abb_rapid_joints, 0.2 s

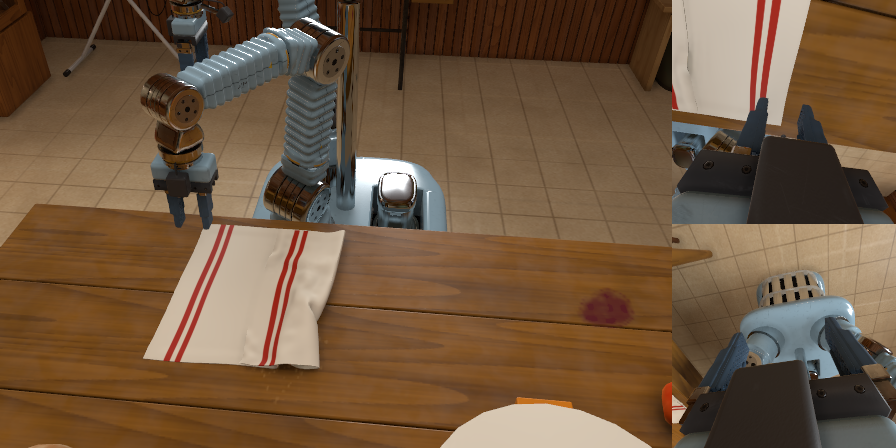R joints -45 14 12 83 -14 100 57, 312 17 887, 0 0 -100, 0 -100 0, 94. L joints 63 -26 10 101 -8 88 36, 196 476 826, 0 1 -100, 100 0 0, 38. Torso joints 244. Camera -132 1281 1490, 8 -77 -63, -99 -10 1
T_ROB_R: MoveAbsJ [-44.8,13.6,12.1,83.2,-13.8,100.5,56.6], vmax, fine, tool0;
T_ROB_R: g_MoveTo 94.0;
T_ROB_L: MoveAbsJ [62.8,-25.8,9.9,101.3,-7.8,87.6,35.8], vmax, fine, tool0;
T_ROB_L: g_MoveTo 38.0;
Set_torso [244.1];

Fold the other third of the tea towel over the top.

T_ROB_R: MoveAbsJ [-44.8,13.5,12.1,83.3,-13.7,100.4,56.5], vmax, fine, tool0;
T_ROB_L: MoveAbsJ [62.6,-26.0,10.7,101.8,-7.3,87.9,36.9], vmax, fine, tool0;
